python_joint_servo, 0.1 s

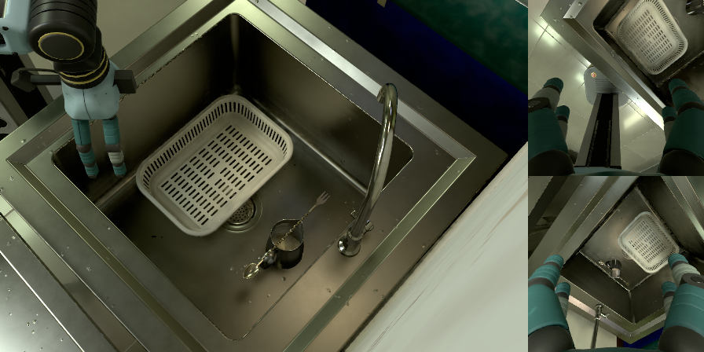R joints 24 133 -22 113 -51 83 93, 328 -453 559, 0 0 -100, 0 100 0, 112, tips 19 -66 131, 19 66 131, -19 66 131, -19 -66 131. L joints 109 1 -86 80 -71 97 -9, 404 -80 546, 0 0 -100, 0 -100 0, 112, tips 19 66 131, 19 -66 131, -19 -66 131, -19 66 131. Torso joints 652. Camera 516 -862 1263, 3 42 -91, 100 -3 2
right.servo_j([0.422, 2.317, -0.385, 1.970, -0.896, 1.446, 1.621])
right.gripper.move(0.112)
right.move_thumb(0.019, -0.066, 0.131)
right.move_index(0.019, 0.066, 0.131)
right.move_middle(-0.019, 0.066, 0.131)
right.move_ring(-0.019, -0.066, 0.131)
left.servo_j([1.909, 0.024, -1.502, 1.403, -1.247, 1.698, -0.158])
left.gripper.move(0.112)
left.move_thumb(0.019, 0.066, 0.131)
left.move_index(0.019, -0.066, 0.131)
left.move_middle(-0.019, -0.066, 0.131)
left.move_ring(-0.019, 0.066, 0.131)
torso.move(0.652)

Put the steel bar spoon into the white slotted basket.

right.servo_j([0.421, 2.316, -0.392, 1.972, -0.899, 1.440, 1.619])
left.servo_j([1.907, 0.025, -1.504, 1.409, -1.248, 1.694, -0.154])
torso.move(0.626)
